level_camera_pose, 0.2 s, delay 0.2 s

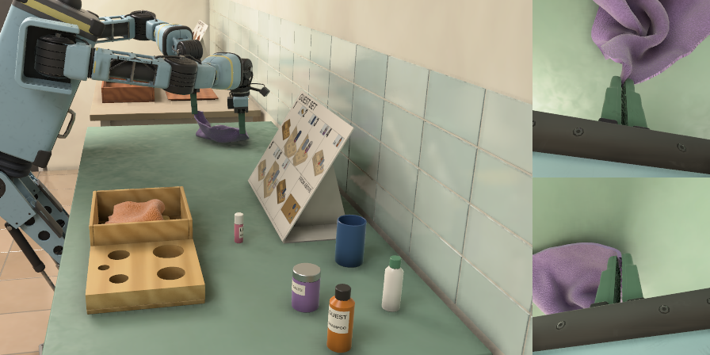R -69 527 2021, 6 100 3, 5 3 -100, 5. L -241 485 2114, 7 100 0, 12 -1 -99, 3. Base. Camera 1391, 1 33 95, 100 -2 0
R483632755506600503505503400005 L440621778507600500512499401003 B500500500

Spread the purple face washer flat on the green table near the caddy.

R478607752516598509483511402007 L441601781518598504532498405000
